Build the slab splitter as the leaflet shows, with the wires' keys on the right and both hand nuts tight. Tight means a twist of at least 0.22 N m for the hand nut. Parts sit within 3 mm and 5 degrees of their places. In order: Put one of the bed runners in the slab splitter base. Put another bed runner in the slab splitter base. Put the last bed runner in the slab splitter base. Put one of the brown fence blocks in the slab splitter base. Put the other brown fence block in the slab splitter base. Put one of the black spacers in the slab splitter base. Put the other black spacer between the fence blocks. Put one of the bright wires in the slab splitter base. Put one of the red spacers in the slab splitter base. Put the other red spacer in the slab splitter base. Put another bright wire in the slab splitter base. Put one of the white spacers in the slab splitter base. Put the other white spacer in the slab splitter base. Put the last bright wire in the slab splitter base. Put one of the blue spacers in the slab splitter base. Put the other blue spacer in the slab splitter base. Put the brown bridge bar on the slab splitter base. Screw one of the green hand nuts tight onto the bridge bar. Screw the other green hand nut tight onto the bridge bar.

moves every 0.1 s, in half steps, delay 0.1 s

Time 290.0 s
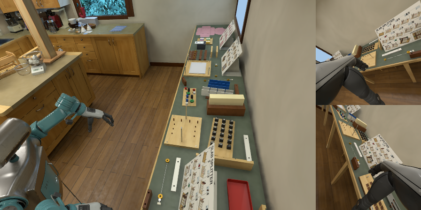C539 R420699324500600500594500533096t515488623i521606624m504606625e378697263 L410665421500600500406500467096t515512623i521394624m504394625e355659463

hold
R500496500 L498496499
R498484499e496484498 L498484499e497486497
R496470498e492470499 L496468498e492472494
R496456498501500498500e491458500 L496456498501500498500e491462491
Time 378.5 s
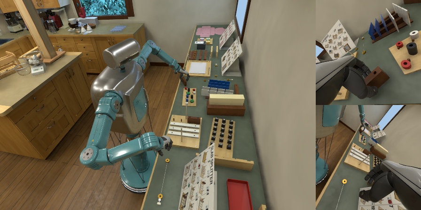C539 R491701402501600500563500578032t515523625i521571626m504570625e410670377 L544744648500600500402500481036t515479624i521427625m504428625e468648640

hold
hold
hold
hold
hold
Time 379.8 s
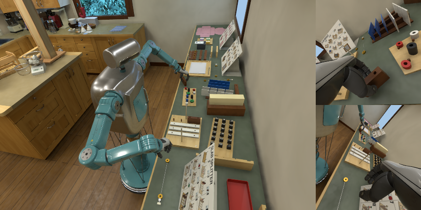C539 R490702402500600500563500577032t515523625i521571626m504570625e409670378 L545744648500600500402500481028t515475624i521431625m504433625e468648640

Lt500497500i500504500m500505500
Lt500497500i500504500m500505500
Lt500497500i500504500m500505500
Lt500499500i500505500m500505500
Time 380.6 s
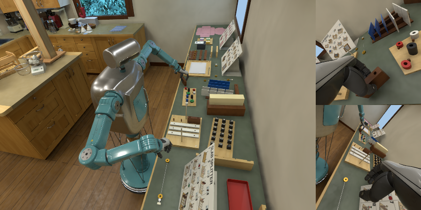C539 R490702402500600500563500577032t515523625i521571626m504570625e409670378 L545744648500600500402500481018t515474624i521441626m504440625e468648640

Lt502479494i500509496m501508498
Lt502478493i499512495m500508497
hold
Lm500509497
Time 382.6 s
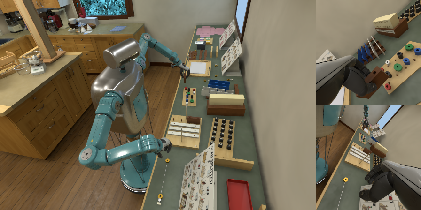C539 R490702402500600500563500577032t515523625i521571626m504570625e409670378 L543719621500600500402500520014t515471624i520441625m503443625e461632639

L492492435500534500500
L492492435498534499500
L489494436498536499500
L485496434500536500500
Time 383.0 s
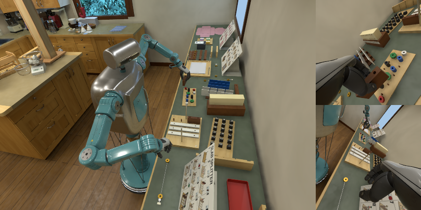C539 R490702402500600500563500577032t515523625i521571626m504570625e409670378 L542718607501600500411501545014t515471624i520441625m503443625e461635640

L484496434500536500500t500479493i501511496
L485498434500536500500
L485500436499534502500
L484502438499534502500
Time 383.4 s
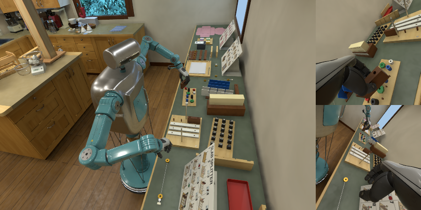C539 R490702402500600500563500577032t515523625i521571626m504570625e409670378 L538717593501600500426501567014t515471624i521441625m503442625e463639640

L484502438498536499500
L482502437498536499500
L482504437500534500500
L481504439500534500500
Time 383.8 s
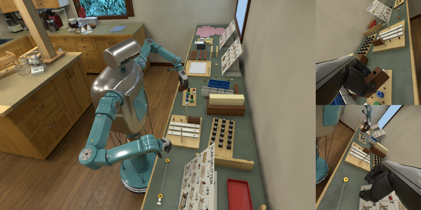C539 R490702402500600500563500577032t515523625i521571626m504570625e409670378 L535717580501600499445501584014t515471624i522442625m503442625e468646640

L479504438500536500500
L477504439498536499500
L478504437497534501500
L480504436499534502500
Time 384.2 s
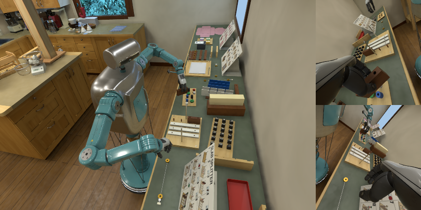C539 R490702402500600500563500577032t515523625i521571626m504570625e409670378 L530718567501600499469501595014t515471624i522442625m503442625e474655638

L480504436500536500500
L478504437500536500500
L477504439500534500500
L479504440500534500500m501510495
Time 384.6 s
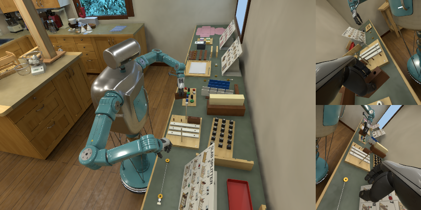C539 R490702402500600500563500577032t515523625i521571626m504570625e409670378 L526719553500600499495501600014t515471624i522442625m503442625e482666633

L479504440500536500500
L479504440498534499500
L477506439498526499500e539530456
L477508439500518500500
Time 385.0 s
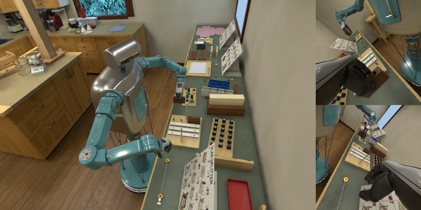C539 R490702402500600500563500577032t515523625i521571626m504570625e409670378 L521720541501600498520502598014t515471624i522442625m503442625e491676624

L478508437
L479510438
L482510437
L485512436
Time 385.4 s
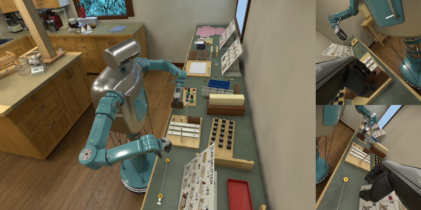C539 R490702402500600500563500577032t515523625i521571626m504570625e409670378 L517722527500600499528501596014t515471624i522442625m503442625e498682615

L491518437
L495524438
L504532447
L510536458
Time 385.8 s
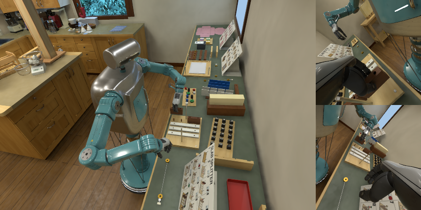C539 R490702402500600500563500577032t515523625i521571626m504570625e409670378 L514726514500600499528501596014t515471624i522442625m503442625e503689604

L506524476
L501508492
Li498510497
hold
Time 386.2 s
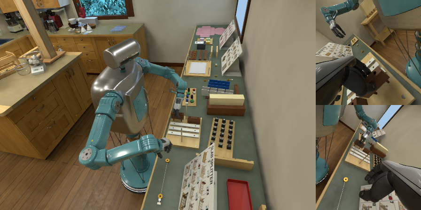C539 R490702402500600500563500577032t515523625i521571626m504570625e409670378 L516731508500600498528501596014t515471624i522442625m503442625e504692598

hold
hold
hold
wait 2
L499502502502502501500
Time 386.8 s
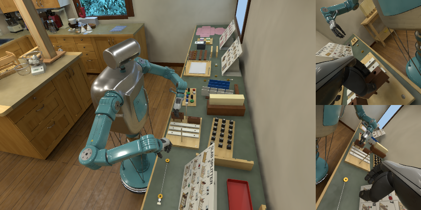C539 R490702402500600500563500577032t515523625i521571626m504570625e409670378 L516731508500600498528502596014t515471624i520441625m503442625e504692599

L501504503502504501500
L499504502502506501500
L497502501501506503500
hold
